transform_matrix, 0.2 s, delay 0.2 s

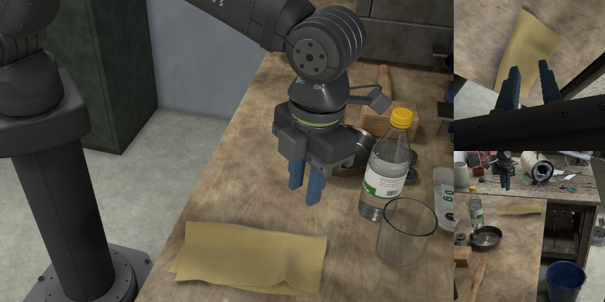R 641 307 156, 0 0 -100, 100 9 0, 28. Camera 1010 -8 608, -69 36 -63, 46 89 -1
matrix: -0.085 0.996 -0.005 0.641 0.996 0.085 -0.002 0.307 -0.002 -0.005 -1.000 0.156; gripper: 0.028

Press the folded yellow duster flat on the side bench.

matrix: -0.086 0.996 -0.005 0.603 0.996 0.086 -0.002 0.313 -0.002 -0.005 -1.000 0.162
